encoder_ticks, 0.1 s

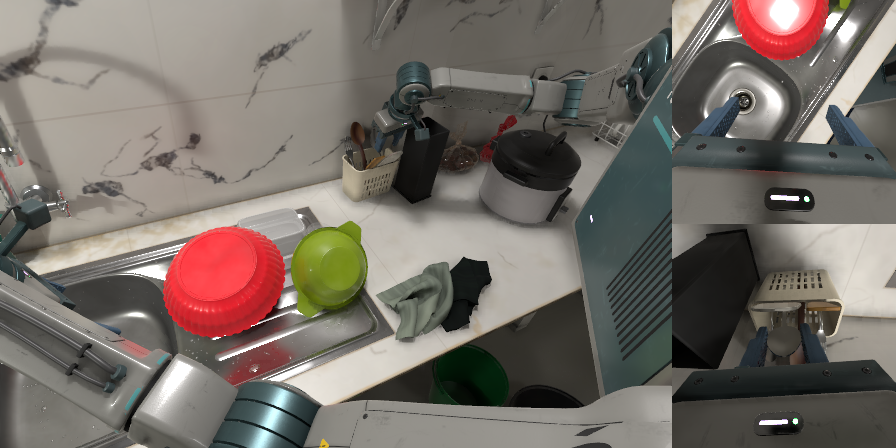R joints -8 63 110 -140 87 -122, 455 -581 976, 19 -32 -93, 65 75 -13, 39. L joints 52 -2 56 29 -112 87, 733 124 1031, -12 -46 -88, -97 26 0, 110. Torso joints 860. Camera 344 347 1523, 17 -72 -67, -95 -31 9
1958,2764,3299,459,3033,658,39,2642,2028,2684,2373,771,3033,110,860

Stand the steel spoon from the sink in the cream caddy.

1960,2751,3290,448,3030,648,35,2642,2028,2685,2373,771,3033,110,860
